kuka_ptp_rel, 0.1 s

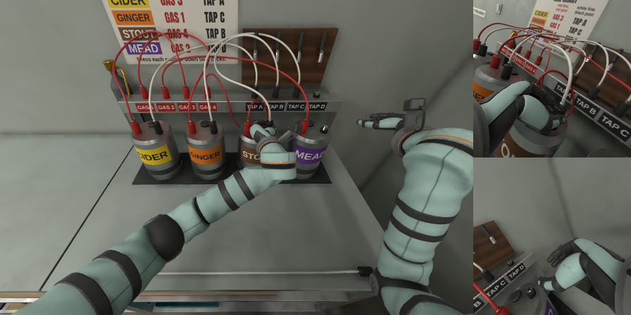R joints 41 22 18 131 40 -112 124, 569 -332 301, 85 38 -38, 41 -91 0, 31, tips 13 17 105, 17 61 105, 3 61 105. L joints 69 -1 -42 77 -4 -95 171, 660 -104 225, 82 -50 -28, -53 -84 -6, 15, tips 16 -24 104, 18 -52 106, 5 -51 105. Torso joints 177. Base. Head 0 32. Camera 195 -5 538, 72 0 -70, 0 -100 0

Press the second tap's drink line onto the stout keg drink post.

R: PTP_REL {A1 0.03, A2 0.01, A3 -0.02, A4 -0.05, A5 -0.02, A6 0.02, A7 -0.01}
R: GRIP(31.2)
L: PTP_REL {A1 -0.10, A2 0.01, A3 -0.10, A4 -0.16, A5 -0.15, A6 0.20, A7 0.11}
L: GRIP(0.6)
